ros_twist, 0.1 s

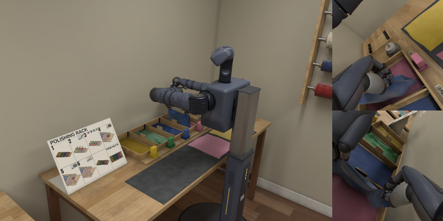R 623 -188 134, 0 0 -100, -5 100 0, 0, tips 18 37 124, 23 47 125, 5 40 122, -10 43 56, -22 42 51. L 457 -195 133, 0 0 -100, -5 100 0, 0, tips 17 -46 121, 24 -57 126, 5 -48 125, -10 -43 56, -22 -42 51. Base. Camera -798 1498 1009, 61 -70 -38, -75 -66 4

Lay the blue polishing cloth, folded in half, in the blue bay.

right_twist: {linear: {x: 0.000, y: 0.048, z: -0.044}, angular: {x: 0.00, y: 0.00, z: 0.00}}
right_gripper: {position: 0.000}
right_thumb: {thumb_x: 0.000, thumb_y: 0.000, thumb_z: 0.000}
right_index: {index_x: 0.000, index_y: 0.000, index_z: 0.000}
right_middle: {middle_x: 0.000, middle_y: 0.000, middle_z: 0.000}
right_ring: {ring_x: 0.000, ring_y: 0.000, ring_z: 0.000}
right_little: {little_x: 0.000, little_y: 0.000, little_z: 0.000}
left_twist: {linear: {x: -0.002, y: 0.055, z: -0.049}, angular: {x: 0.00, y: 0.00, z: -0.04}}
left_gripper: {position: 0.000}
left_thumb: {thumb_x: 0.000, thumb_y: 0.000, thumb_z: 0.000}
left_index: {index_x: 0.000, index_y: 0.000, index_z: 0.000}
left_middle: {middle_x: 0.000, middle_y: 0.000, middle_z: 0.000}
left_ring: {ring_x: 0.000, ring_y: 0.000, ring_z: 0.000}
left_little: {little_x: 0.000, little_y: 0.000, little_z: 0.000}
cmd_vel: {linear: {x: 0.000, y: 0.000}, angular: {z: 0.00}}
